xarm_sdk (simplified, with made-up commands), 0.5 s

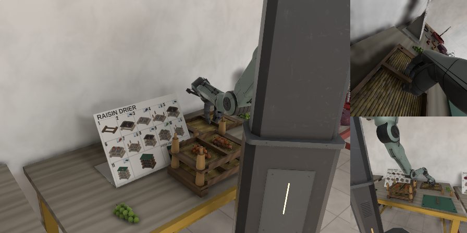R 686 185 33, -1 -1 -100, 69 -73 0, 28, tips 19 32 148, 31 80 150, 8 79 150, -13 48 80. Base. Camera -956 261 782, 91 7 -41, 8 -100 1
arm.set_servo_cartesian([686.3, 184.8, 32.6, 179.9, 0.6, 43.3])
arm.set_gripper_position(208)
arm.move_thumb(19.5, 32.0, 148.1)
arm.move_index(31.0, 79.5, 149.7)
arm.move_middle(8.4, 79.1, 149.7)
arm.move_ring(-13.3, 48.2, 79.6)
base.move(0.0, 0.0, 0.0)

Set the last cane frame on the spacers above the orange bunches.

arm.set_servo_cartesian([686.4, 184.9, 30.0, 179.9, 0.4, 43.3])
arm.set_gripper_position(188)
arm.move_thumb(19.4, 34.3, 148.7)
arm.move_index(31.1, 78.0, 149.7)
arm.move_middle(8.5, 77.1, 149.7)
arm.move_ring(-13.3, 48.2, 79.7)
base.move(-0.1, 0.0, 0.0)
